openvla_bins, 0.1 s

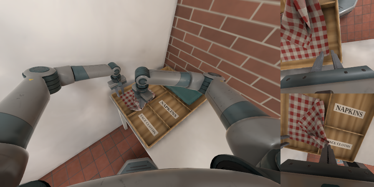R 9 81 685, 0 63 77, 66 58 -47, 2. L -164 5 849, 2 62 78, -81 48 -35, 33. Base. Head -7 51. Camera 1520, 0 -63 -78

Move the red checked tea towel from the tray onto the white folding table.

128 128 128 129 128 129 0 128 128 128 128 128 128 66 128 128 128 128 128
